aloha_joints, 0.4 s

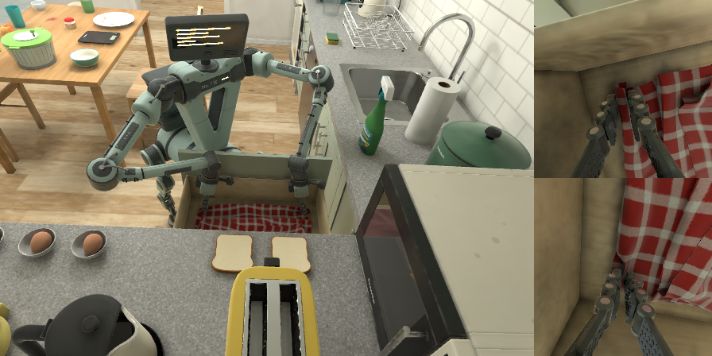R joints 59 64 -83 134 -110 93 25, 325 -237 667, -12 -12 -99, 71 -70 0, 6. L joints 100 11 -125 83 92 -63 116, 600 46 670, 15 15 -98, 70 -71 0, 15. Torso joints 278. Camera 1059 -709 1686, -47 53 -70, 70 71 6
[1.738, 0.193, -2.189, 1.455, 1.611, -1.103, 2.024, 0.13, 1.031, 1.115, -1.455, 2.341, -1.923, 1.625, 0.443, 0.05, 0.278]

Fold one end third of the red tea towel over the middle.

[1.752, 0.199, -2.173, 1.459, 1.629, -1.124, 2.010, 0.06, 1.024, 1.114, -1.462, 2.335, -1.932, 1.617, 0.441, 0.04, 0.278]
